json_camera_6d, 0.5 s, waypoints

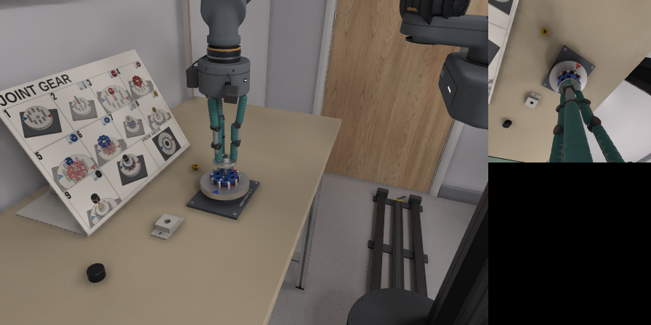R -42 -22 742, -2 87 49, 59 -38 71, 24. Base. Camera 464, 2 -87 -50
{"arm": {"position": [-0.042, -0.022, 0.742], "rotation": [-0.806, -0.306, 0.507, 0.592, -0.384, 0.709], "gripper": 0.024}, "base": [0.000, 0.000, 0.000]}

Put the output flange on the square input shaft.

{"arm": {"position": [-0.042, -0.014, 0.745], "rotation": [-0.805, -0.318, 0.501, 0.593, -0.386, 0.707], "gripper": 0.022}, "base": [0.000, 0.000, 0.000]}
